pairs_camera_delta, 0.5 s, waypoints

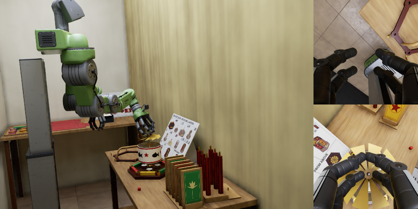R -37 157 1786, 50 81 -30, -67 14 -73, 0, tips 19 -6 147, 18 6 147, -18 19 147, -18 -10 147. L -407 162 2164, 5 99 14, 89 2 -46, 30, tips 18 23 147, 18 -23 147, -18 -23 147, -18 23 147. Base. Camera 642, -6 -99 -14

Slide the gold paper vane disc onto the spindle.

R: position x=-3 y=+5 z=+0 rotation rx=-0.1 ry=+0.1 rz=+0.1 thumb thumb_x=+0 thumb_y=+5 thumb_z=-2 index index_x=+0 index_y=-9 index_z=-4 middle middle_x=+0 middle_y=-9 middle_z=-3 ring ring_x=+0 ring_y=+8 ring_z=-3 | L: position x=+0 y=+0 z=+0 grip=+1 thumb thumb_x=+0 thumb_y=+0 thumb_z=+0 index index_x=+0 index_y=+0 index_z=+0 middle middle_x=+0 middle_y=+0 middle_z=+0 ring ring_x=+0 ring_y=+0 ring_z=+0 | base forward=+0 left=+0 turn_left=+0.0
